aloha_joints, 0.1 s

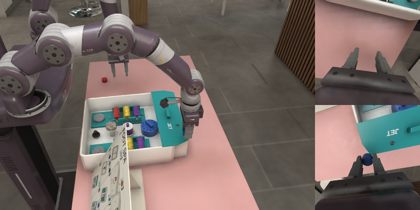R joints 2 58 11 66 0 45 0, 573 -211 943, 0 0 -100, 3 100 0, 31. L joints 10 18 49 107 5 7 77, 335 233 924, 1 -1 -100, -100 -2 -1, 50. Torso joints 805. Base. Camera 380 -839 1637, 10 75 -66, 99 -13 0
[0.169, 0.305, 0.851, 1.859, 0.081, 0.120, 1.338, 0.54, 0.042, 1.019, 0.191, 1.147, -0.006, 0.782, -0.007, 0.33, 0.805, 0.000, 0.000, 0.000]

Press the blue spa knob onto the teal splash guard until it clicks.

[0.316, 0.329, 0.885, 1.873, 0.070, 0.050, 1.202, 0.54, -0.005, 0.991, 0.205, 1.177, -0.006, 0.768, 0.023, 0.25, 0.805, 0.000, 0.000, 0.000]
